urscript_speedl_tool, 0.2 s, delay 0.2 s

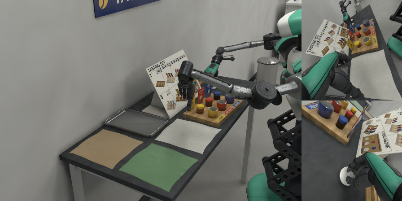R 378 827 2010, -1 100 0, -64 0 -77, 10, tips 15 33 124, 24 58 125, 6 59 125, -10 40 62, -21 40 56. L 160 654 1374, 0 100 0, -16 0 -99, 96, tips 15 12 123, 21 -106 124, 4 -106 125, -13 -107 122, -28 -104 102. Base. Camera 1676, -1 42 91, 100 3 0

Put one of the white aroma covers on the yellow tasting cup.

speedl(in_tool([0.009, 0.002, -0.061, 0.00, 0.00, 0.00]), a=5) # right
rq_move(255) # right
set_thumb([0.000, 0.000, 0.000]) # right
set_index([0.000, 0.000, 0.000]) # right
set_middle([0.000, 0.000, 0.000]) # right
set_ring([0.001, 0.004, -0.008]) # right
set_little([0.000, -0.001, -0.006]) # right
speedl(in_tool([0.000, 0.000, 0.000, 0.00, 0.00, 0.00]), a=5) # left
rq_move(0) # left
set_thumb([0.000, 0.000, 0.000]) # left
set_index([0.000, 0.000, 0.000]) # left
set_middle([0.000, 0.000, 0.000]) # left
set_ring([0.000, 0.000, 0.000]) # left
set_little([0.000, 0.000, 0.000]) # left
set_base([0.000, 0.000, 0.00])
